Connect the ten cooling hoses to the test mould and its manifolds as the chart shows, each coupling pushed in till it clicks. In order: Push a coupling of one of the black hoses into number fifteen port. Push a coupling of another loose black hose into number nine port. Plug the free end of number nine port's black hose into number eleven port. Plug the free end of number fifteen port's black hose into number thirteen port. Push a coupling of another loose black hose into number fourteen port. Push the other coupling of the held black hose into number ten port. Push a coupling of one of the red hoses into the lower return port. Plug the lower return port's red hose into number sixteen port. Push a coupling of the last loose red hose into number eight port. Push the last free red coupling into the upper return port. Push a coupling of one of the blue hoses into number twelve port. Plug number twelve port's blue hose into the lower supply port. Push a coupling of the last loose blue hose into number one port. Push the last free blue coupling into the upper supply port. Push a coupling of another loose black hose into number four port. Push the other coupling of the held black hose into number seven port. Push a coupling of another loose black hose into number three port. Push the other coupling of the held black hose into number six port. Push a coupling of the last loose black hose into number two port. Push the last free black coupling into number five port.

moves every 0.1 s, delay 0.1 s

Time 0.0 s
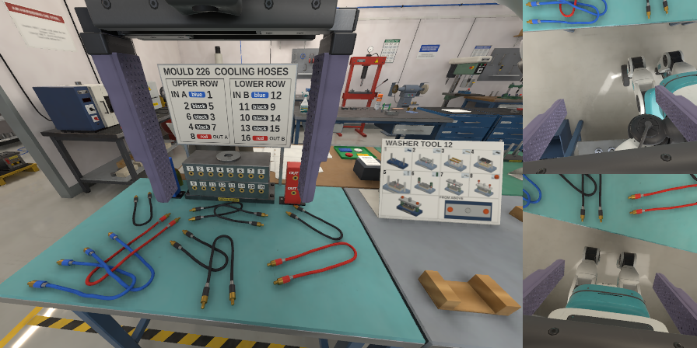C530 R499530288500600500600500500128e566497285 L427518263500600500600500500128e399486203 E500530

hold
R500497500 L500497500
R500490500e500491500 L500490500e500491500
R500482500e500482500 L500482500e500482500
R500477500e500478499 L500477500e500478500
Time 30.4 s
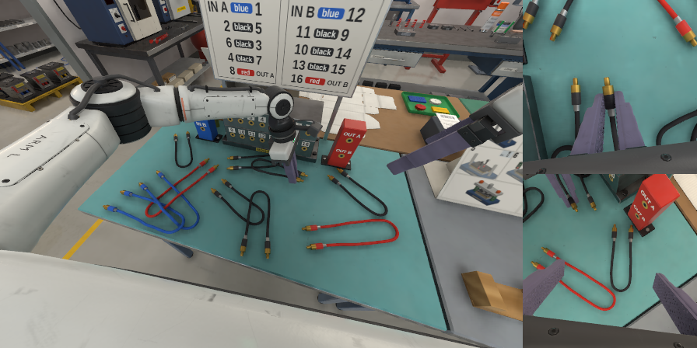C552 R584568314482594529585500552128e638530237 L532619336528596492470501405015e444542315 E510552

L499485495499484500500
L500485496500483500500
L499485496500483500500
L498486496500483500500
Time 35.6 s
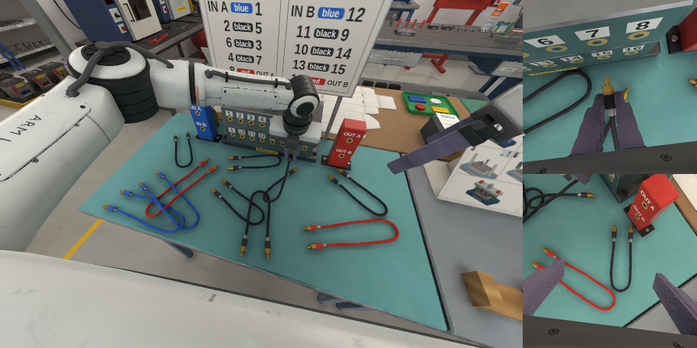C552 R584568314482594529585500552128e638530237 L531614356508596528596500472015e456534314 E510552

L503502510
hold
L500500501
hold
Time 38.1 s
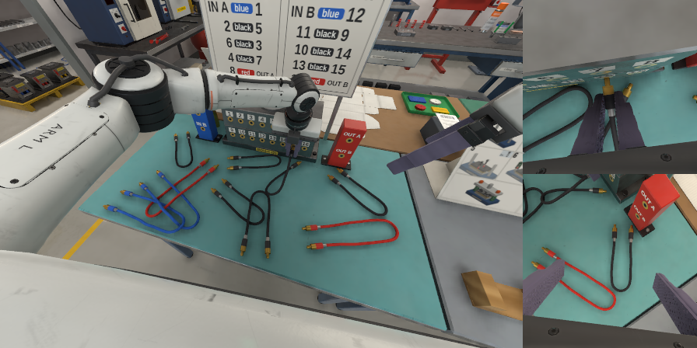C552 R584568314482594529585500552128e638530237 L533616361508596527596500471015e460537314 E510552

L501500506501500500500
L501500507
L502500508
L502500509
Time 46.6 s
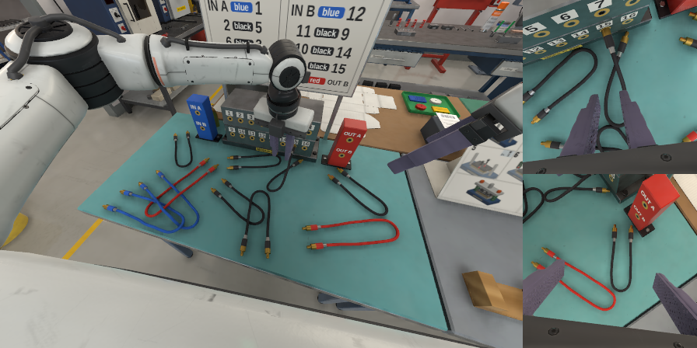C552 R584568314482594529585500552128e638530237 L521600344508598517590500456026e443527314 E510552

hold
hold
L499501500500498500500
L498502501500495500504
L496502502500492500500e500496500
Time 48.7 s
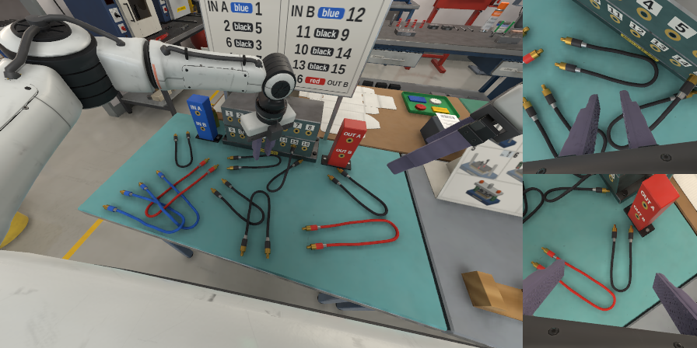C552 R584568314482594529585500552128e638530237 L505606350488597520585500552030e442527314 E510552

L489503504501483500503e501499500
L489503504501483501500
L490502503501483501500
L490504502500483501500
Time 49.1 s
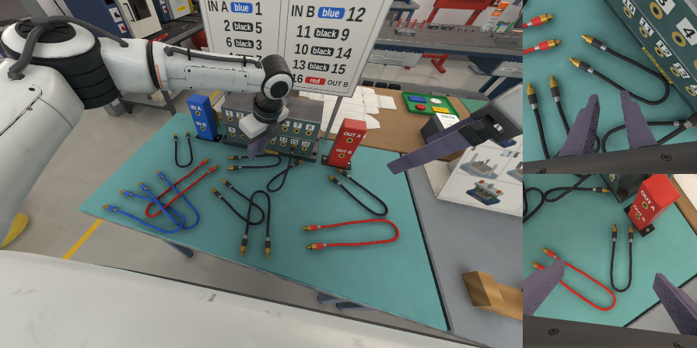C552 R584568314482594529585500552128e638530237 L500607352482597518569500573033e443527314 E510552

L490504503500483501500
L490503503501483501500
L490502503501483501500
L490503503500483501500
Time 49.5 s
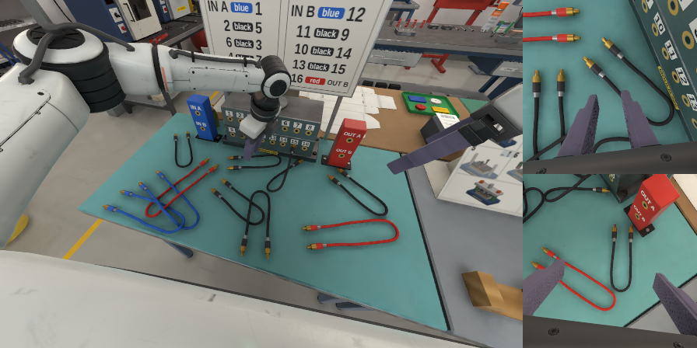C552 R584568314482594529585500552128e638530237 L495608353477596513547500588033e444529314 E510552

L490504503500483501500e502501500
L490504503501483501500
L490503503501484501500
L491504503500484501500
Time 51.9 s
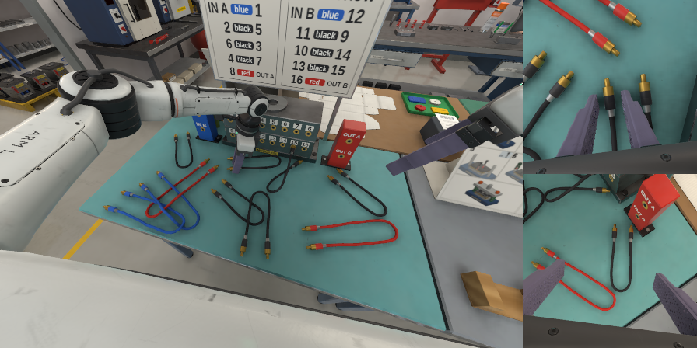C552 R584569314482594529585500552128e638530237 L481629355470595497489500599033e443541315 E510552

L499503500
hold
L499501500
hold
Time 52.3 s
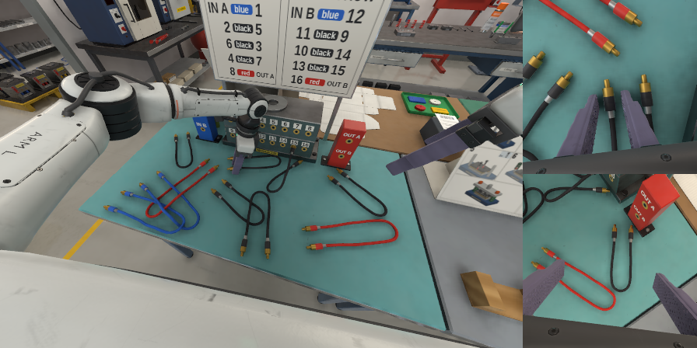C552 R584569314482594529585500552128e638530237 L481630355470595497489500599033e443542315 E510552

hold
hold
L500500500500499500467
hold
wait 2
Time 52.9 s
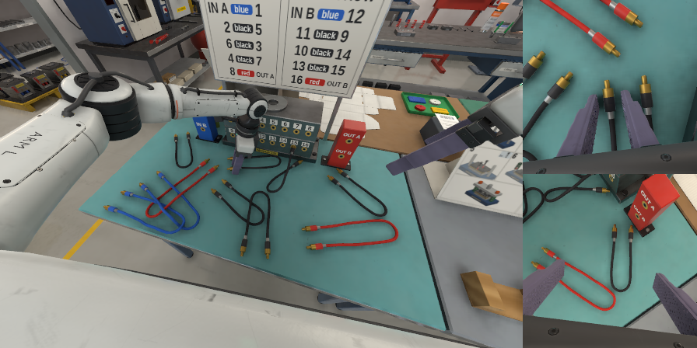C552 R584569314482594529585500552128e638530237 L481630355470595497488500599033e443542315 E510552

hold
hold
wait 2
L500496500500501500500
L500491499
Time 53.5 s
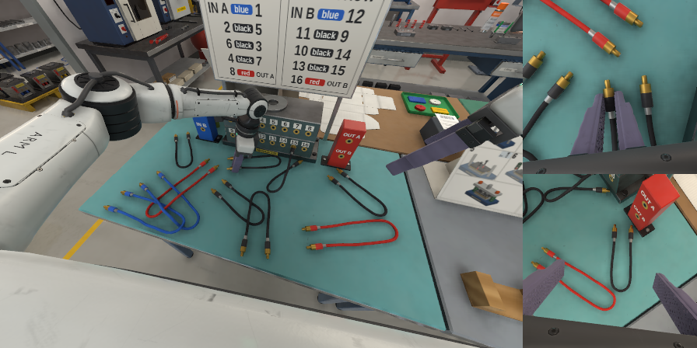C552 R584569314482594529585500552128e638530237 L481629355470595497489500599015e443542315 E510552

L500485499500502500500
Re500501500 L499481499500505500500e495486500
L499481499500509500500
L499484499499513500500
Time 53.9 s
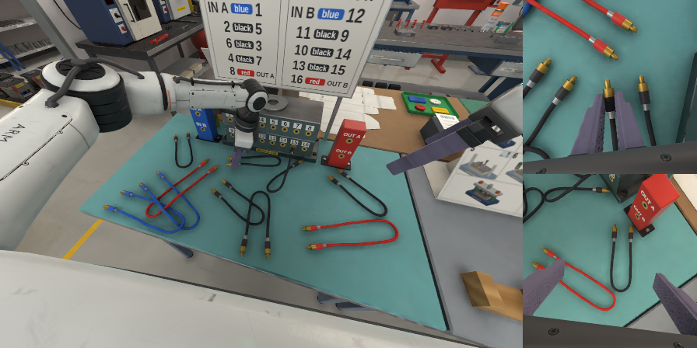C552 R584569314482594529585500552128e638530237 L481621355470596500497499600015e440536315 E510552

L499487499499516500500
L499488499500517500500
L498489499500517500500
L498489499499518500500
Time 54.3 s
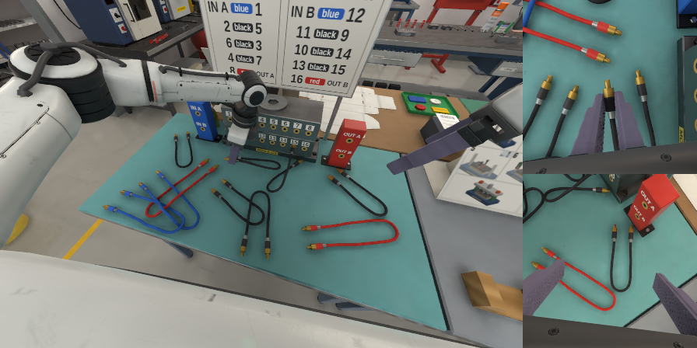C552 R584568314482594529585500552128e638530237 L480616354471596507522499597015e435532314 E510552

L499489499499518500500e489489497
L498490499500517500500
L498489499500517500500
L498489499500518500500
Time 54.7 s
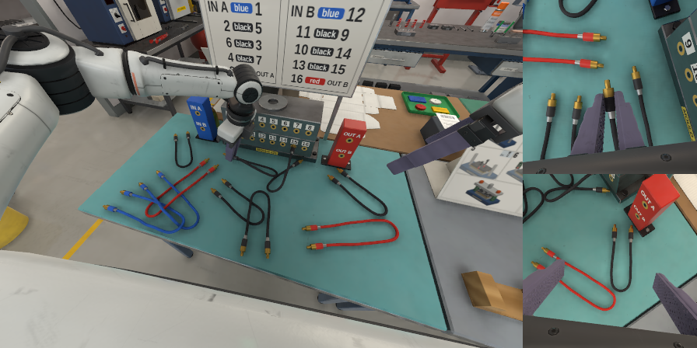C552 R584568314482594529585500552128e638530237 L479611354474596514548500588015e430528313 E510552

L499489499500518500500
L499490498499517500500
L499492499499517500500
L501494499500518500500e490493496
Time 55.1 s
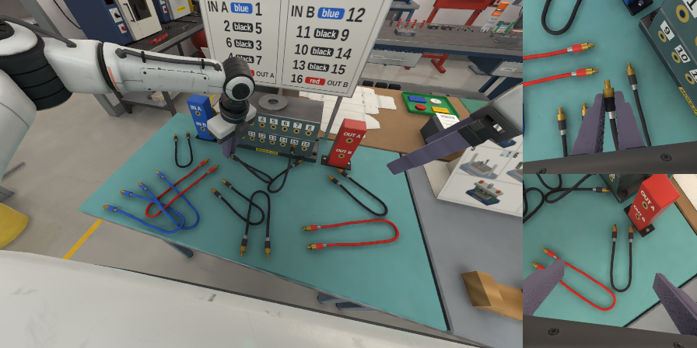C552 R584568314482594529585500552128e638530237 L479606353479596520570500572015e425526311 E510552

L502496499500518500500
L503498498500517500500
L504499499500517500500
L505500499500518500500
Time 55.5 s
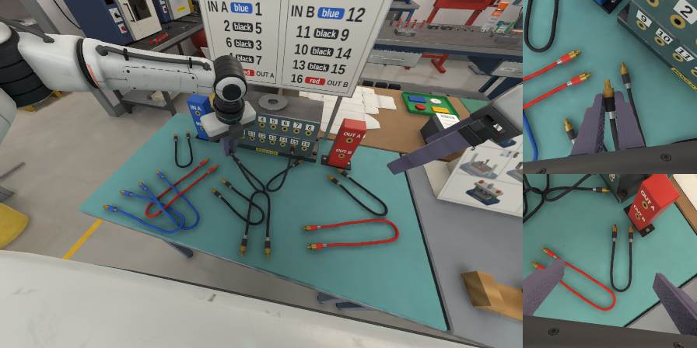C552 R584568314482594529585500552128e638530237 L480605353485596526587500550015e421524310 E510552

L504500499500518500500
L504501498500518500500
L504501498500517500500
L504500499500517500500e493498497
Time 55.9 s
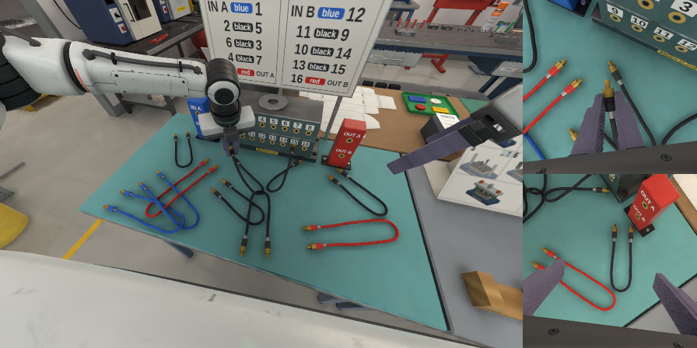C552 R584568314482594529585500552128e638530237 L482606352493595529597500525015e417525309 E510552

L505500499500518500500
L504500498500518500500
L504500498500517500500
L505500499500517500500
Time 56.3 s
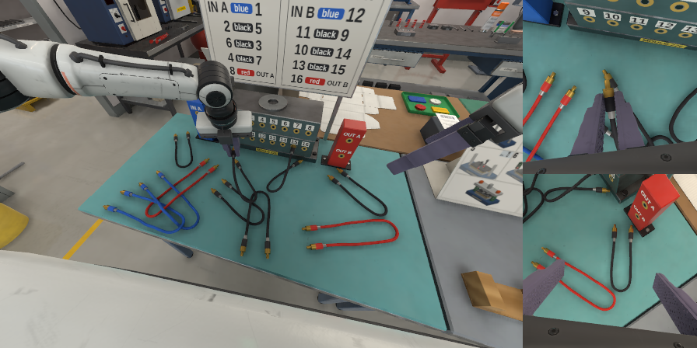C552 R584568314482594529585500552128e638530237 L484606351501595530600500497015e414525307 E510552

L503501500499517500500
L500502503499515500500
L493505510500511500500
L488508516500507500500
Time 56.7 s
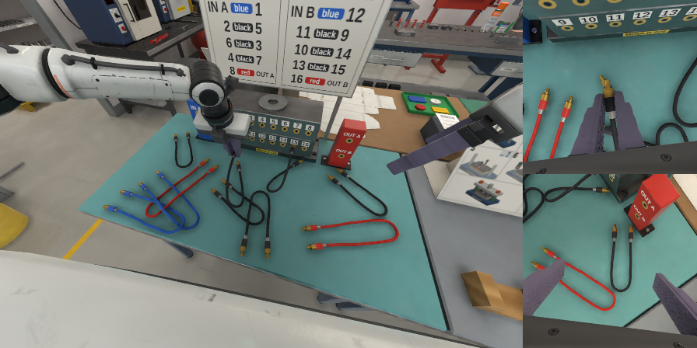C552 R584568314482594529585500552128e638530237 L483607353507596528597500475015e410527306 E510552

L483512520500504500500e493505497
L480513525
L481513528
L486512529
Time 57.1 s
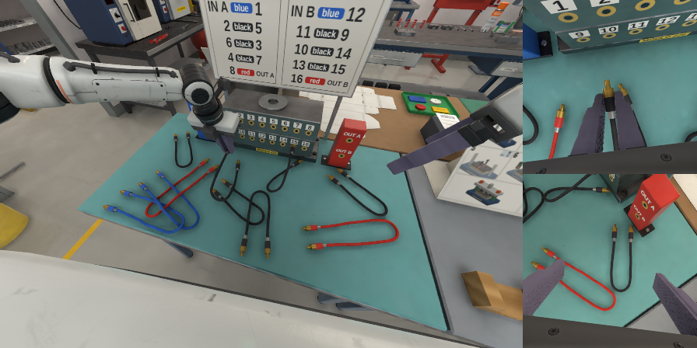C552 R584568314482594529585500552128e638530237 L475612364508596528596500472015e408530305 E510552

L495508529501500500500
L501503526
L502500519
L502500511
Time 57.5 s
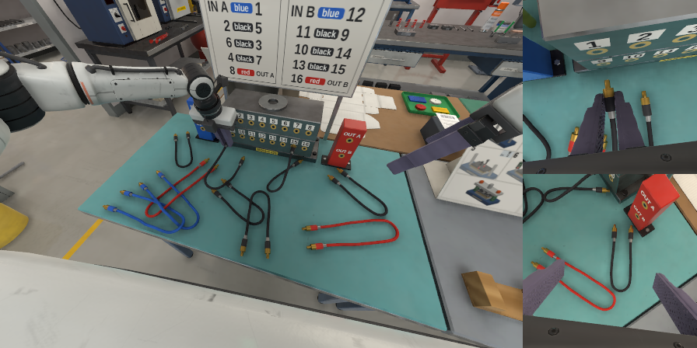C552 R584568314482594529585500552128e638530237 L474615375508596528596500472015e413533308 E510552

L501499505
hold
L500499501
hold
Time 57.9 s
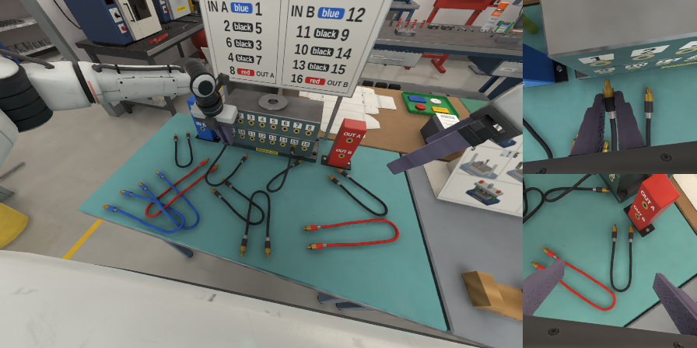C552 R584568314482594529585500552128e638530237 L474614376508595529596500472015e414533309 E510552

hold
hold
hold
hold
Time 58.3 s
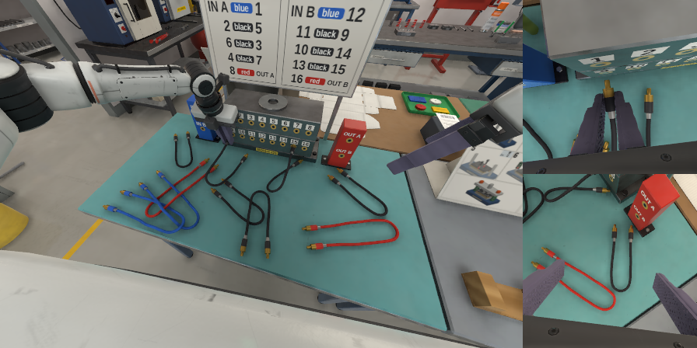C552 R584568314482594529585500552128e638530237 L474614376508595529596500472015e414533309 E510552

hold
L500500501
L501500502
L502500503
L501500503
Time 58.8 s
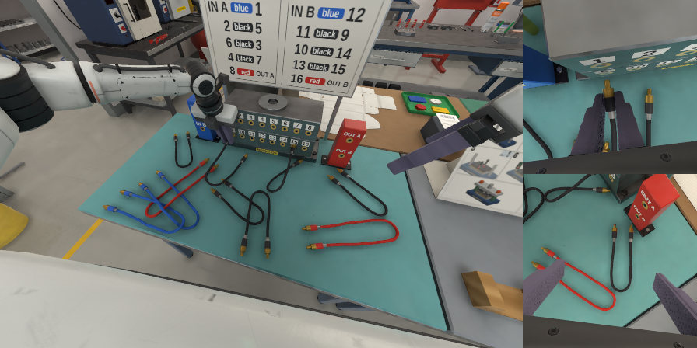C552 R584568314482594529585500552128e638530237 L475614377508596528596500472015e415534309 E510552

L501500502
L501500502
L501500502
L501500502
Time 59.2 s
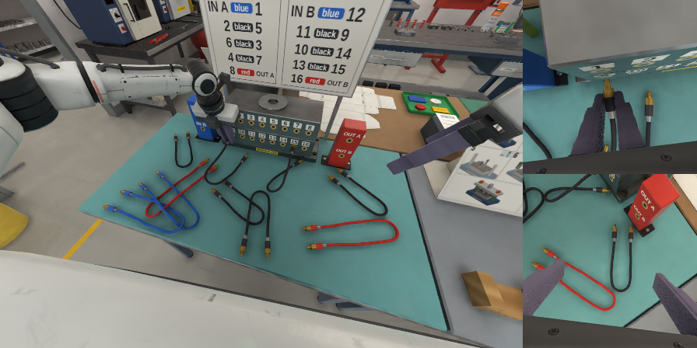C552 R584568314482594529585500552128e638530237 L475614378508596528596500472015e416534309 E510552

L501500502
L500500502e504497502
L500500502
L500499503
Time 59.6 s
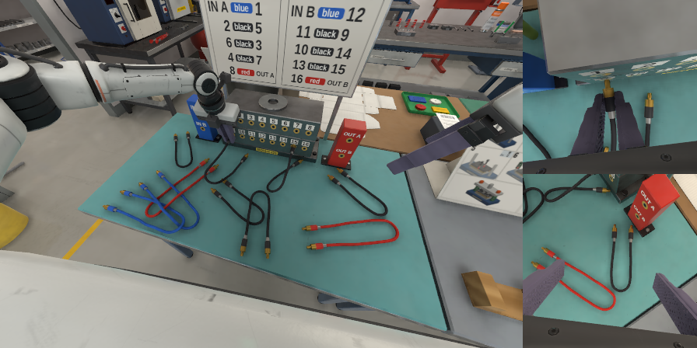C552 R584568314482594529585500552128e638530237 L475614379508596528596500472015e417533310 E510552

L500500502
L501499502500500500500
L501500503
L501500504
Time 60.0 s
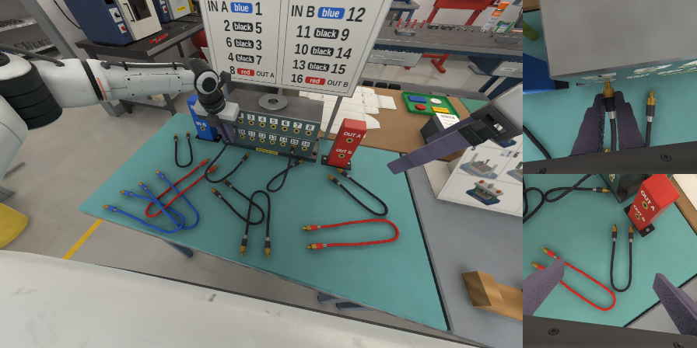C552 R584568314482594529585500552128e638530237 L476614379508596528596500472015e418533310 E510552

L501500504
L501500504
L501500505
hold
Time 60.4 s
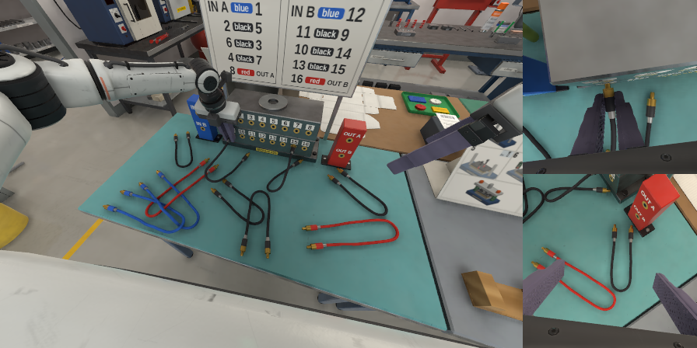C552 R584568314482594529585500552128e638530237 L476614380508596527596500472015e419533310 E510552

L501500505
L501500506
L502499506
L502499507
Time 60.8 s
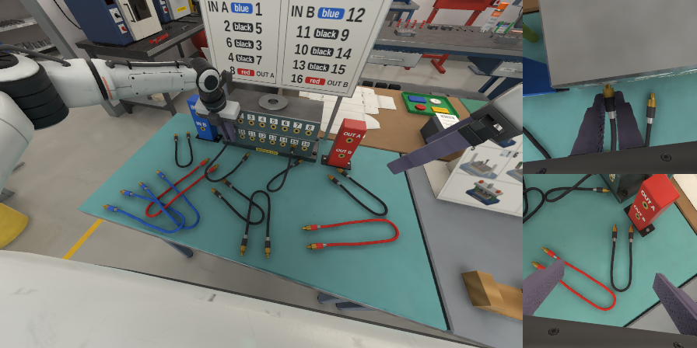C552 R584568314482594529585500552128e638530237 L476614381508596527596500472015e419534311 E510552

hold
L502500507
hold
hold
hold
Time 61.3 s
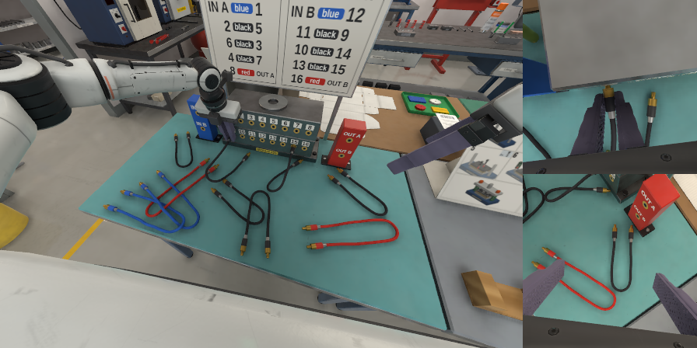C552 R584568314482594529585500552128e638530237 L476614381507596526596500472015e420534311 E510552

L502500508
L502500509
L503500509
L503500508
L502500507
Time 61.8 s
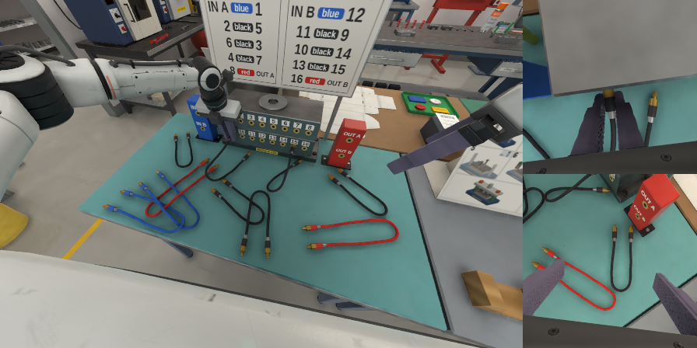C552 R584568314482594529585500552128e638530237 L476614382507596527596500472015e421534311 E510552

hold
hold
hold
hold
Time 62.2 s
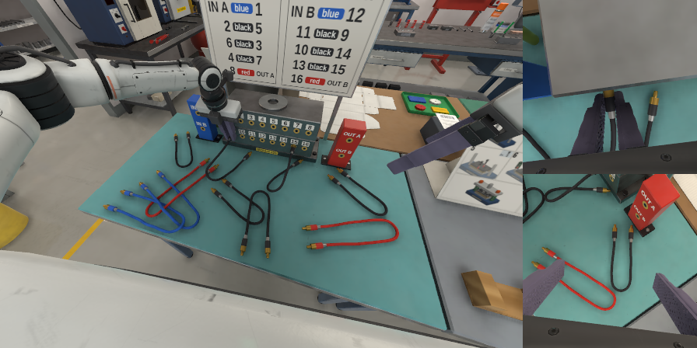C552 R584568314482594529585500552128e638530237 L476614382507596527596500472015e421534311 E510552

L501500503
L500500499
L500500497
L500500495
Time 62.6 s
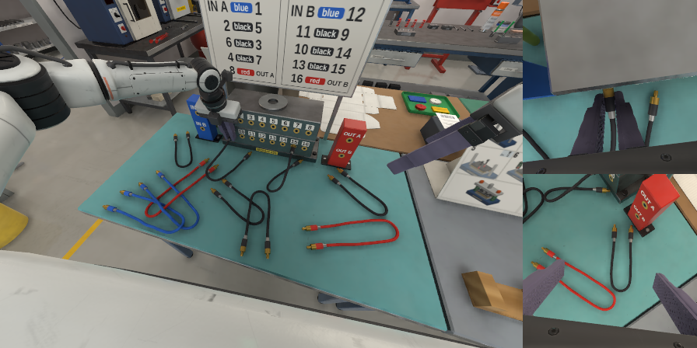C552 R584568314482594529585500552128e638530237 L476614381508596529596500472015e419534310 E510552

hold
hold
hold
L499500495
hold
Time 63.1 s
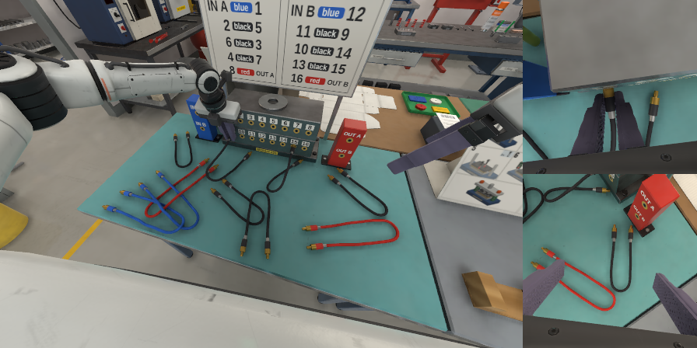C552 R584568314482594529585500552128e638530236 L476615381508595529596500472015e418534310 E510552

L499500496498500500514
L500500497498500500510
L500500499
hold
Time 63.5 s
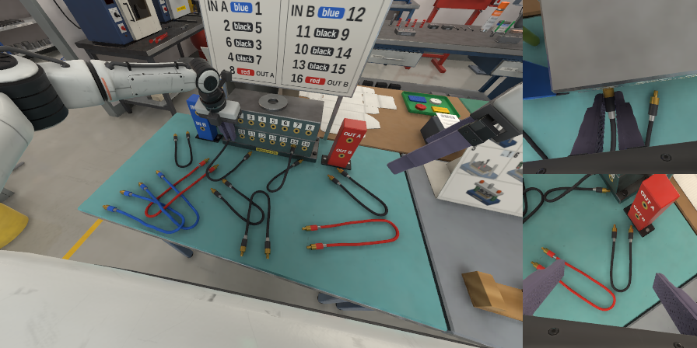C552 R584568314482594529585500552128e638530237 L476615381509595528596500472015e419534310 E510552

hold
hold
hold
hold
L500497498
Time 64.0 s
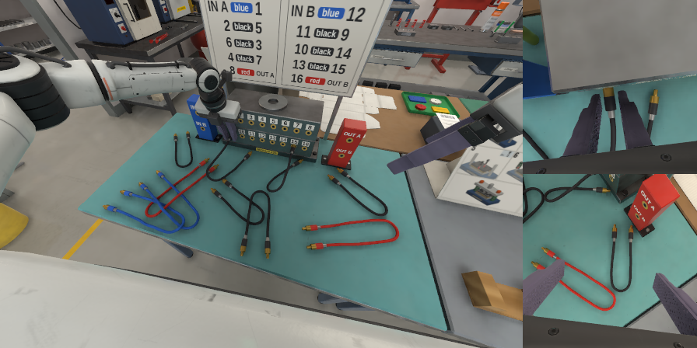C552 R584568314482594529585500552128e638530237 L476614381508596528596500472025e419534310 E510552

L500493497500501500500
L501487494500502500500
L503484490500503500500
L508487486500506500500
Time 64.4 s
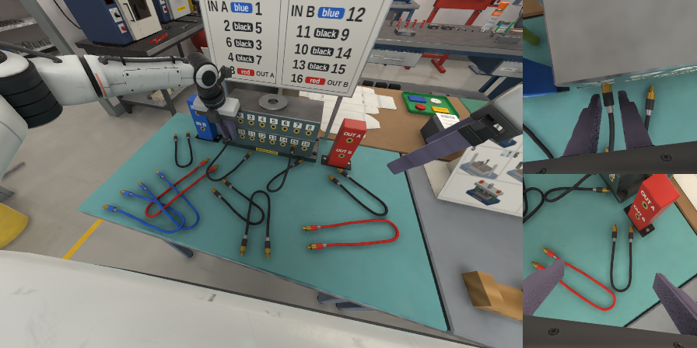C552 R584568314482594529585500552128e638530237 L477610379509596528595500469025e417532309 E510552

L513493482500510500505e496492498
L517500480500513500500
L519505479500514500503
L519511482500512500500
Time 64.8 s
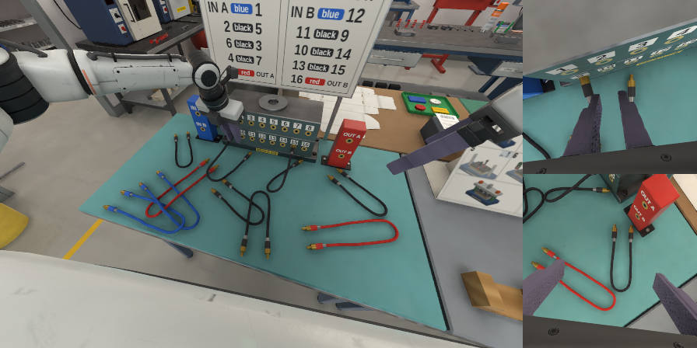C552 R584569314482594529585500552128e638530237 L484609370514596526588500453030e415531309 E510552

L516515488500510500500
L512519495499507500500
L508520500
L505516502500501500500
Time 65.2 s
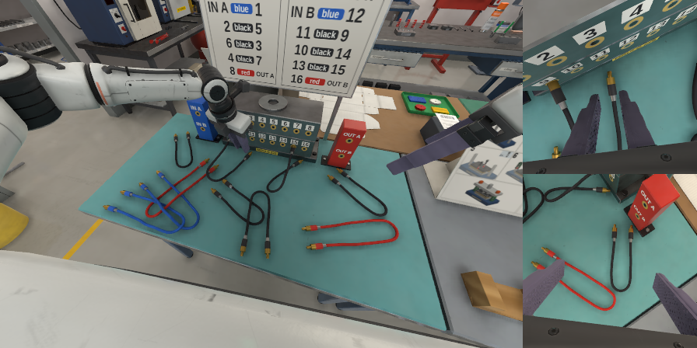C552 R584569314482594529585500552128e638530237 L489617367516596524583500444028e418535310 E510552

L503510501
L501504501
hold
L500500500500500500505
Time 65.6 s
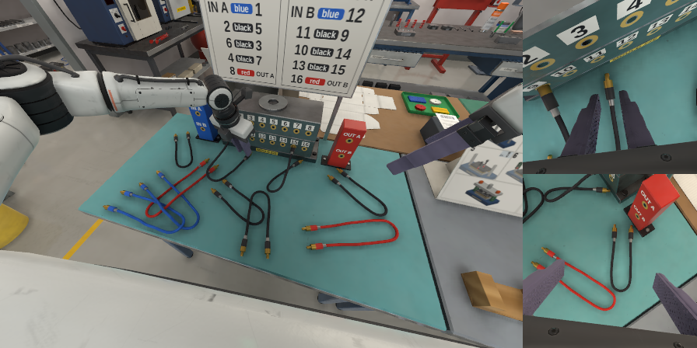C552 R584569314482594529585500552128e638530237 L490619368516596524582500443028e419536310 E510552

hold
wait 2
L500500500500500500505
L500500500500500500497
hold
